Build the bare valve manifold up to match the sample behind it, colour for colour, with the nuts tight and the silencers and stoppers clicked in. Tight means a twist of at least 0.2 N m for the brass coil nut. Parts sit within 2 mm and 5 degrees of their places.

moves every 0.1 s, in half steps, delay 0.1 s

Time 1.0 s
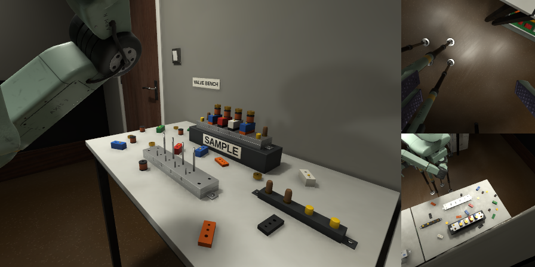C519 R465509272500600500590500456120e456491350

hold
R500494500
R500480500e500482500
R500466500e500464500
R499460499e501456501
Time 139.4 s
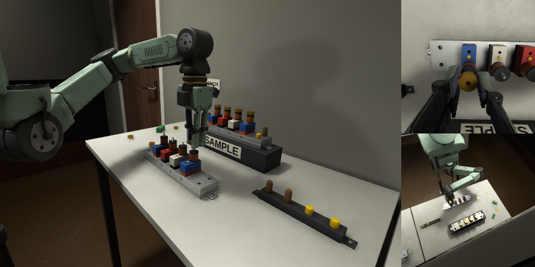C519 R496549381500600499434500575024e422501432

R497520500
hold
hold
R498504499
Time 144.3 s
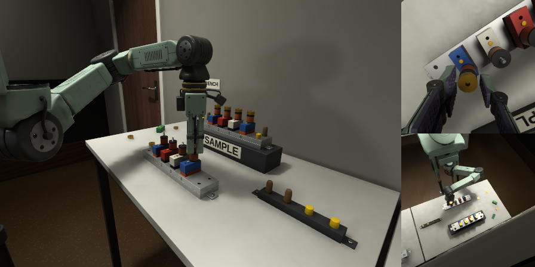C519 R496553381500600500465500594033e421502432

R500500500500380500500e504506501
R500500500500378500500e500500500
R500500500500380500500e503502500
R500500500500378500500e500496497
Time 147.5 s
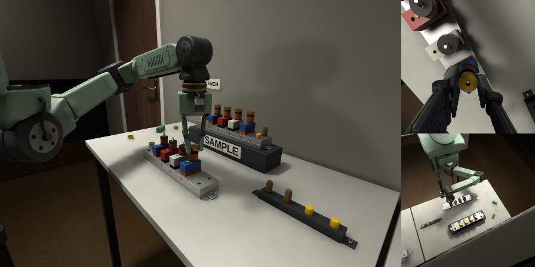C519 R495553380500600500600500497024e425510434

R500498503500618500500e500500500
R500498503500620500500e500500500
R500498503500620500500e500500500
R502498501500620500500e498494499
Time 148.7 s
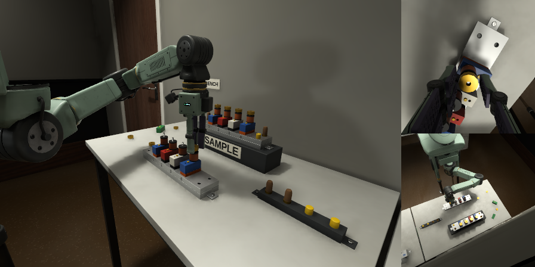C519 R496553381500600500461500408033e428517435

R500500500500406500500e479456493
R500498500500382500500
R498498499500380500500
R500498500500378500500
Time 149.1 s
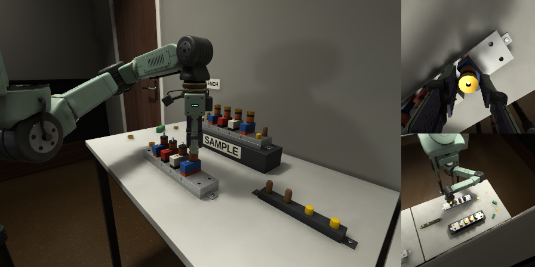C519 R495553381500600500525500403033e424507433

R500500500500378500500e485464490
R500500500500378500500e489478494
R500500500500380500500e497498500
R500500500500380500500e500506503
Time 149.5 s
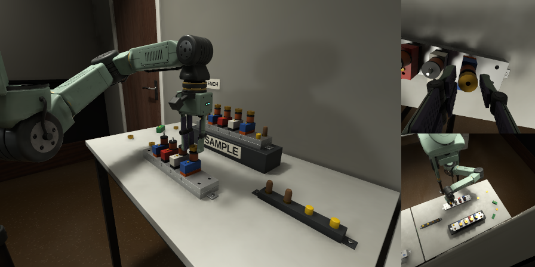C519 R495553381500600500591501458033e422502432

R500500500500378500500e499502502
R502500501500380500500e499502502
R502500501501380498500e497492497
R500500500500382500500e500500500
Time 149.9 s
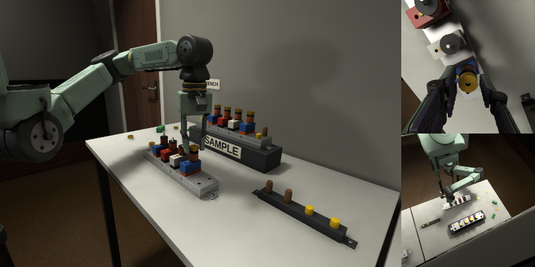C519 R496553381500600500590500544033e422501432

R498500499500382500500e503508503
R500500500500378500500e502504501
R500500500500378500500e502504501
R500500500500380500500e498496499
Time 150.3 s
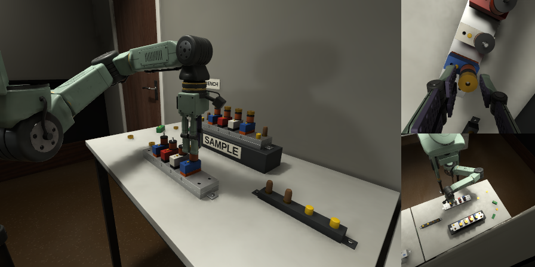C519 R496553381500600500523500597033e422502432

R500500500500380500500e500496497
R500500500500378500500e502504501
R498500499500380500500e500498500
R500500500500378500500e503500500
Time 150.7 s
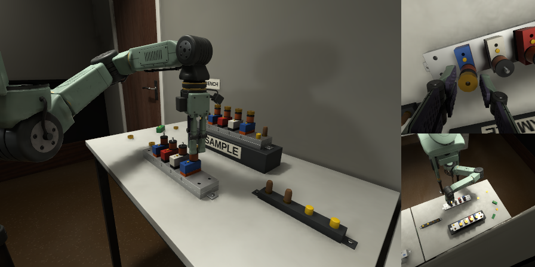C519 R496553381500600499440500580033e422502432

R500500500500382500500e500496497
R500500500500380500500e501500498
R500500500500380500500e501500498
R501500498500378500500e500492497
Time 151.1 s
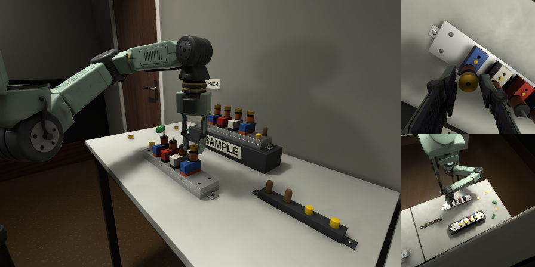C519 R496553381500600500400500505033e422502432

R500500500500388500480
R500500500500428500500
R498500499500472500500
R500500500
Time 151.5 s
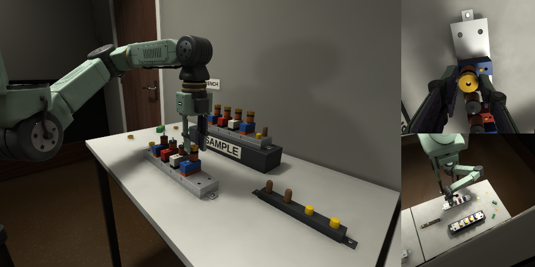C519 R496553381500600500417500444026e420497430

hold
hold
hold
hold
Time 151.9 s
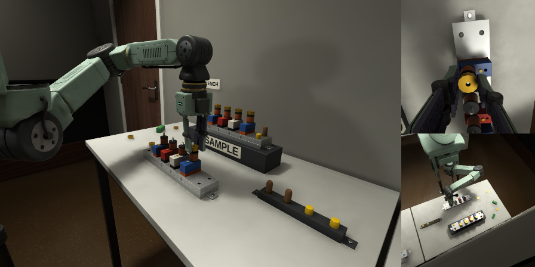C519 R496553381500600500417500444024e420497430

hold
hold
R500498500500548500500e510528510
R500498500500596500500
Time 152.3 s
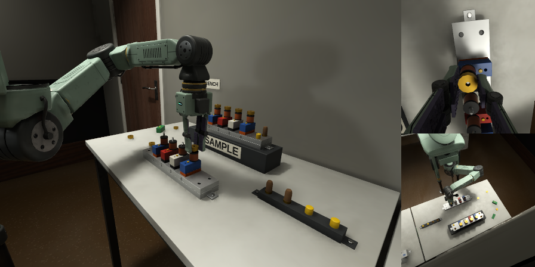C519 R496553381500600500411500454024e421499431

R500498500499618502500
R500498500499620502500e522558518
R502498501500620500500e517542511
R502498501500622500500e506518505
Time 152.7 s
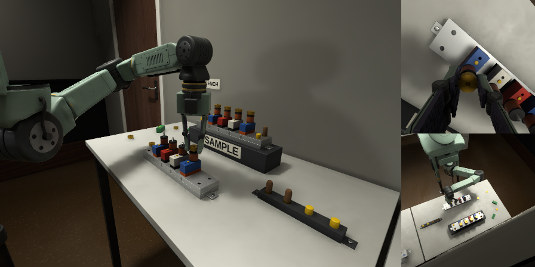C519 R496553381500600500408500538024e425510434

R502498501500622500500e501498498
R500498500500620500500e500502500
R500498500500620500500e498494499
R500498500500620500500e502504501
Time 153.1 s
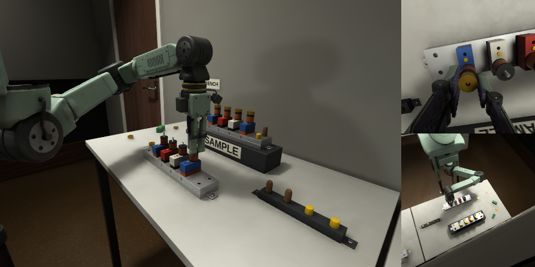C519 R496553381500600500471500596024e425510434

R500498500500620500500e500498500
R500498500500620500500e500500500
R500498500500622500500e500500500
R500498500500620500500e498496499
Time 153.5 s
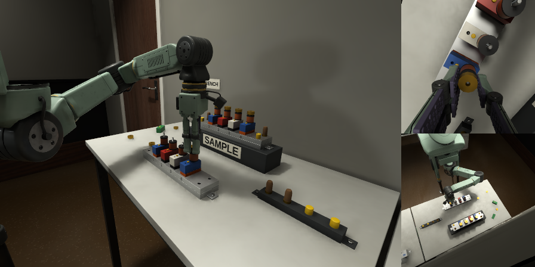C519 R496553381500600500556500583024e425511435

R499498502500618500500e497498500
R499498502500620500500e496494499
R499498502500622500500e502506501
R500498500500622500500e500500500
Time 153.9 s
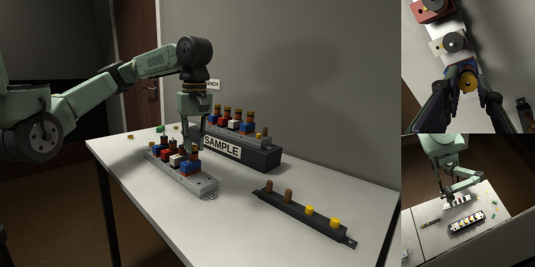C519 R495553381500600500599500510024e425511434

R500498500500620500500e502504501
R499498502500618500500e498496499
R500498503500622500500e497496500
R500498503500620500500e500498500
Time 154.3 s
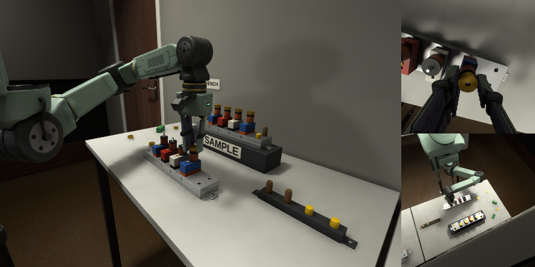C519 R495553381500600500572500430024e425510434

R502498501500622500500e498494499
R502498501500620500500e502504501
R502498501500620500500
R502496501500614500514
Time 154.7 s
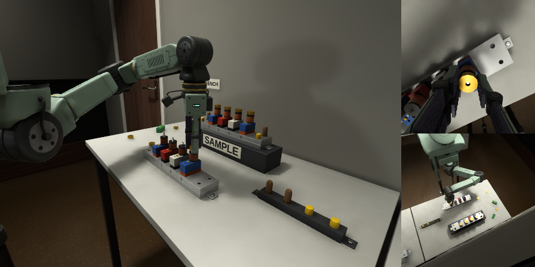C519 R495554381500600500492500400024e426513435

R502496501500572500509
R502496501498528499500
hold
R498502499500492500500
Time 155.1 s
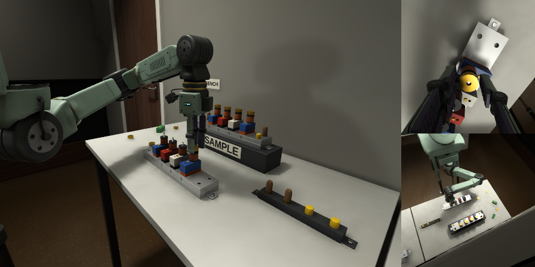C519 R496553381500600499461499408033e428517435

R498502499502450501500
R499500502502406501500e478456495
R500500500500386500500
R500500500500382500500
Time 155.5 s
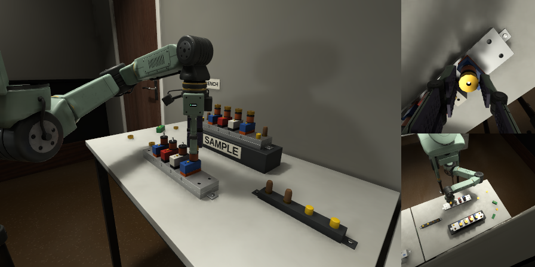C519 R495553381500600500516500401033e425509434

R500500500500380500500
R500498500500378500500e482462490
R500498500500378500500e488474493
R500500500500380500500e497498500
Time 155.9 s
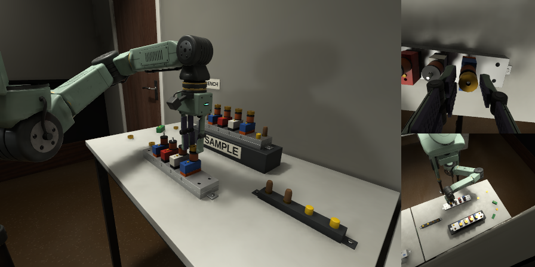C519 R495553381500600500586501449033e422501432

R500500500501378498500e500506503
R501500498500378500500e500504503
R500500500500380500500e502504501
R500500500500380500500e496494499
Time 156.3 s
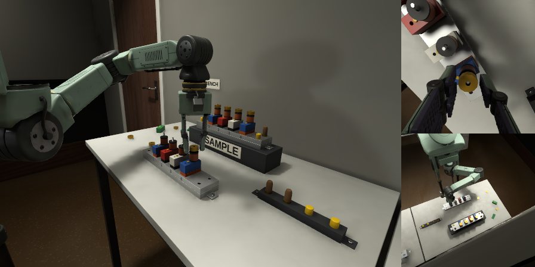C519 R495553381499600500594500534033e422502432

R500500500500380500500e497500500
R500500500500378500500e502506501
R500502500500380500500e500502500
R500500500500380500500e502502501
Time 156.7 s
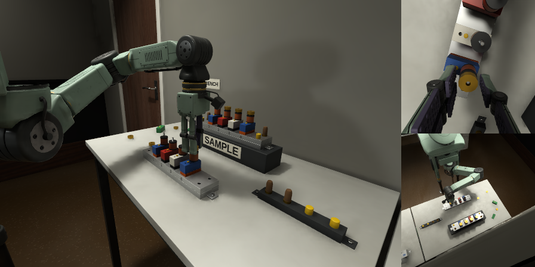C519 R496553381499600500533500594033e422502432

R500500500500380500500e498494499
R500500500500378500500e500500500
R499500502502380501500e503508503
R500500500500378500500e500500500
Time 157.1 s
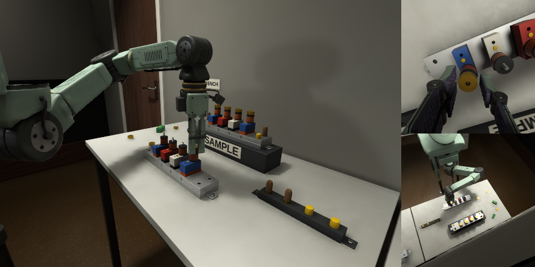C519 R496553381500600500449500586033e422503432

R500500500500378500500e500500500
R498500499500380500500e498496499
R500500500500378500500e498498499
R500500500500380500500e501498498
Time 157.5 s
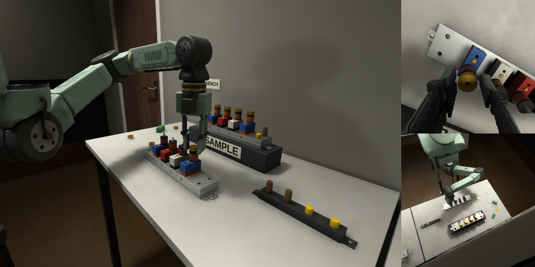C519 R496553381500600500401500515033e421502432

R500500500500380500500e500494497
R500500500500388500480
R500500500500428500500
hold
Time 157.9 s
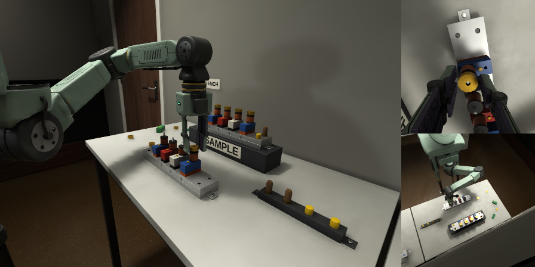C519 R495553381500600500417500444028e420498431

hold
hold
R502500501500500500500
hold
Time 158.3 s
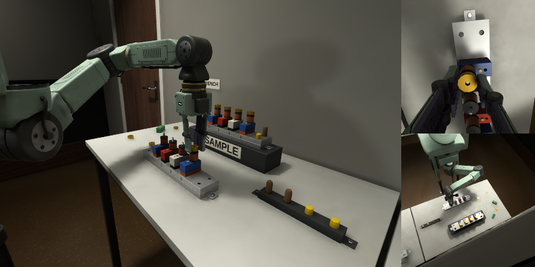C519 R495553381500600500418500443024e420497430

hold
hold
hold
R502500501500548500500
R502500501500598500500e519550518
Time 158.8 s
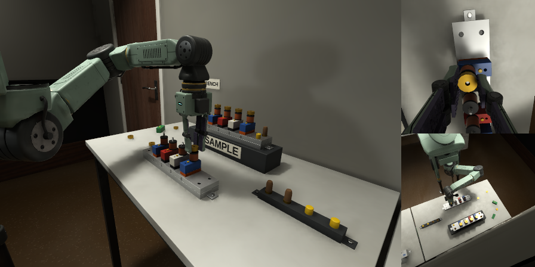C519 R495553381500600500416500445024e421499431

R502500501500620500500
R502498501500622500500
R502498501500620500500e515540510
R500500500500620500500e509522505
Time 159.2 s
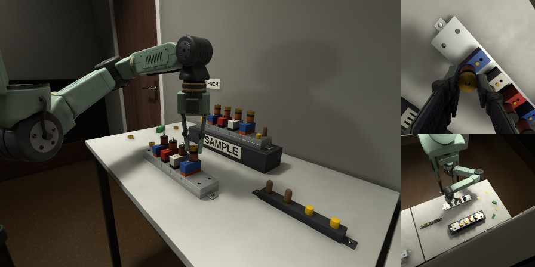C519 R496553381500600500404500527024e425510434

R500498500500624500500e500500500
R500498500500622500500e502504501
R500498500500622500500e498496499
R500498500500622500500e504506501
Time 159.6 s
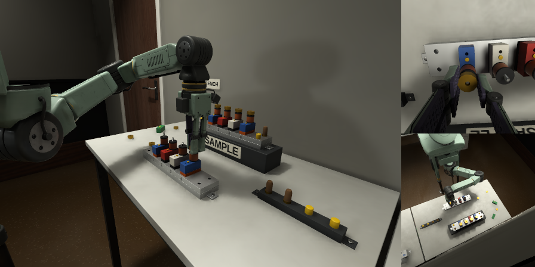C519 R496553381500600500460500592024e425510434

R500498500500622500500e500500500
R500498500500618500500e500500500
R500498500500622500500e498496499
R498498499500622500500e498496499
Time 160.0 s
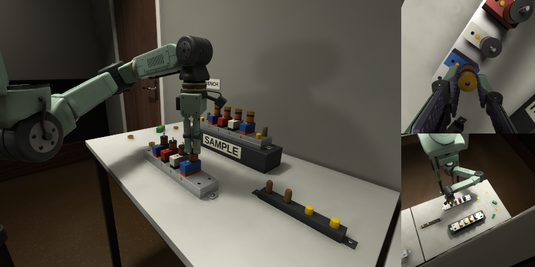C519 R496553381500600500545500589024e425511434

R498498499500622500500e500500500
R498498499500620500500e498496499
R497498500500620500500e504508501
R499498502500622500500e500500500
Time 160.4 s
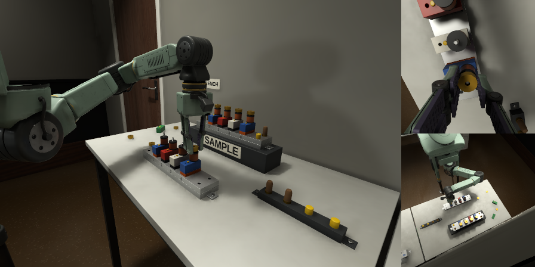C519 R496553381500600500598500522024e425511435

R499498502500622500500e499502502
R499500502500622500500e498496499
R499498502500622500500e498496499
R499498502500620500500e500500500
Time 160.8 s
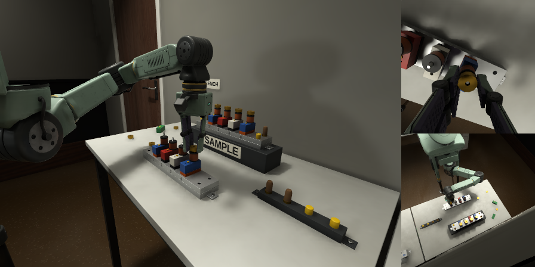C519 R495553381500600500578500438024e425510434

R499498502500620500500e498496499
R500498503500622500500e502504501
R500498503500622500500
R499498502500612500514
